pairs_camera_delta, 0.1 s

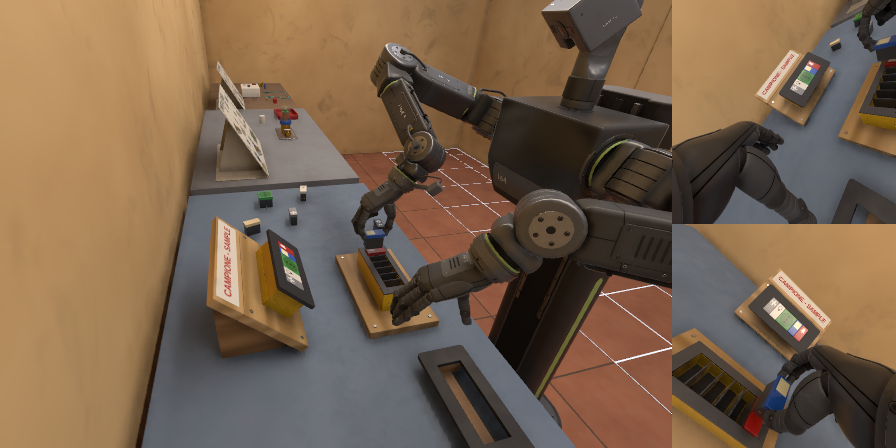R 85 19 779, -4 86 51, -97 9 -23, 39, tips 13 14 104, 20 65 105, 5 65 105, -8 36 47, -18 35 43. L 139 131 510, -4 86 51, 99 11 -11, 81, tips 13 10 103, 18 -89 104, 3 -90 105, -11 -90 102, -24 -88 86. Base. Camera 539, 4 -86 -51

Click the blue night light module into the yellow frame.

R: position x=+12 y=+18 z=-3 rotation rx=-0.1 ry=+0.0 rz=-0.2 grip=-14 thumb thumb_x=+1 thumb_y=+21 thumb_z=-5 index index_x=-1 index_y=-11 index_z=-2 middle middle_x=+0 middle_y=-11 middle_z=-3 ring ring_x=+0 ring_y=+0 ring_z=+0 little little_x=+0 little_y=+0 little_z=+0 | L: position x=+0 y=-1 z=+0 rotation rx=-0.1 ry=+0.0 rz=+0.0 | base forward=+0 left=+0 turn_left=+0.0
